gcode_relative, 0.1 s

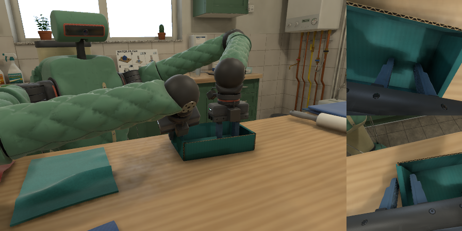R 600 36 40, -52 43 -74, 49 86 15, 24. L 711 147 15, 0 0 -100, 51 86 0, 39. Base. Camera 1061 -416 295, -69 66 -29, 70 72 -3

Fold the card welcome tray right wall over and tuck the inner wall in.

T1 G91 G1 X-0.4 Y-0.6 Z0.7 A-1.0 B1.4 C0.0 S13.9
T2 G91 G1 X0.0 Y0.0 Z0.0 A0.0 B0.0 C0.0 S39.6
